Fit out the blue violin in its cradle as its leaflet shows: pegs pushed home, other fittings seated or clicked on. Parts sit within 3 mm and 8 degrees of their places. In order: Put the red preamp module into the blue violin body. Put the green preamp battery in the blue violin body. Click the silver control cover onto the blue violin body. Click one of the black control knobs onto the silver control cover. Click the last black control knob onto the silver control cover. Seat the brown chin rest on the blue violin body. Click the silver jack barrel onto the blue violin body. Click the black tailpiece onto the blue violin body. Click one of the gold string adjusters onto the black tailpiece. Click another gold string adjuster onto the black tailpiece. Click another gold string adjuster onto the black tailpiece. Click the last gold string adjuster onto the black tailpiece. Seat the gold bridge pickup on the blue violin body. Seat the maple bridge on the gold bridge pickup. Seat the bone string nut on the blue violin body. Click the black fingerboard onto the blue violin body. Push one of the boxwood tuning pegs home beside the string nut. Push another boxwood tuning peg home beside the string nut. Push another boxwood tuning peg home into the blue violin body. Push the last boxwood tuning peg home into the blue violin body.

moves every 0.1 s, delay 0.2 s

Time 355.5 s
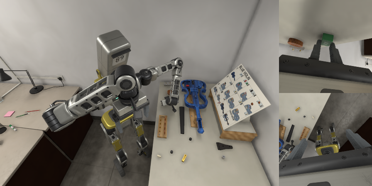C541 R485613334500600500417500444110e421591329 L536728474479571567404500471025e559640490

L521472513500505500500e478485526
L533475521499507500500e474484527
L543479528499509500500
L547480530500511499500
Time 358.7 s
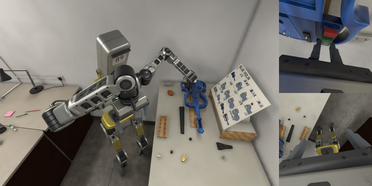C541 R485613334500600500417500444110e421591329 L596707514511572569401499517025e540627507

L499502499
L500503499
L500503500
hold
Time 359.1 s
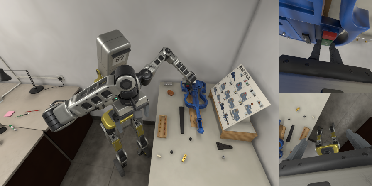C541 R485612334500600500417500444110e421590329 L596708514512571570401500517025e540627507

hold
hold
L501501500500500501515
L501501500500500501511
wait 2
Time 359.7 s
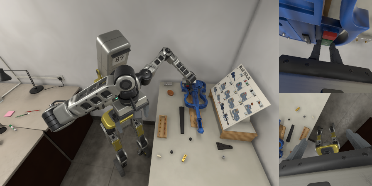C541 R485613334500600500417500444110e421591329 L596708514512571569401500517040e540627507

L499498500
L500490500
L499483501499499499500e491498506
L493485504496495496500e483498511
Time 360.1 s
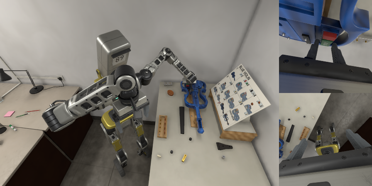C541 R485613334500600500417500444110e421591329 L596708514512571569401500517036e540627507

L488491508491489492500
L482498513487482487500
L476504517484477484519
L473506518482474485500e459506518
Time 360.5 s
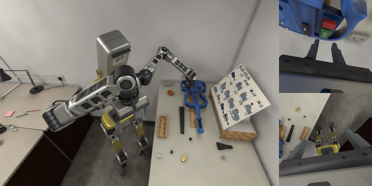C541 R485613334500600500417500444110e421591329 L592702516511576564401510505036e529625513

L473506518481472486500e457510516
L473507518482471487500e457513513
L474507518483470489500e461510509
L475506516484471492500e471497504
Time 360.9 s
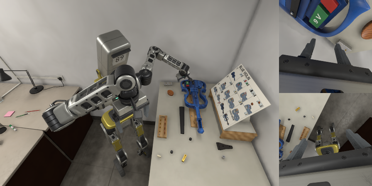C541 R485613334500600500417500444110e421591329 L580705524508589545413528460055e510629520

L477505515486473494500e485472498
L476505515486473495500e499452491
L474505516485470496500e506452487
L474505518485468497500e507466488
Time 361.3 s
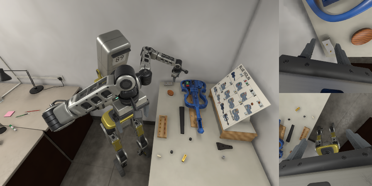C541 R485612334500600500417500444110e421590329 L569707531504596526443523421055e503619519

L475506518485468498500e503484494
L480515513488474500500e505499499
L486526508492483501500e510510502
L494527503495491500500e509513503
